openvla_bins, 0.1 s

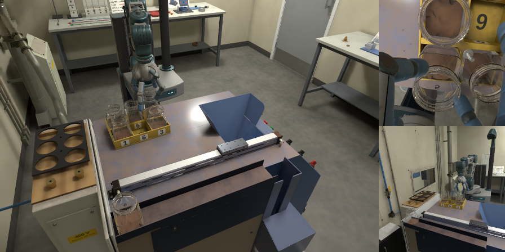R -179 -132 1068, -1 79 62, -98 -13 15, 53, tips 0 -36 157, 97 0 156, 0 36 157, -97 0 156. Base. Camera 696, 1 -79 -62

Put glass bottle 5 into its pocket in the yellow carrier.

128 132 131 128 128 128 61 128 128 128 128 128 128 128 128 128 128 128 128 128 128 128
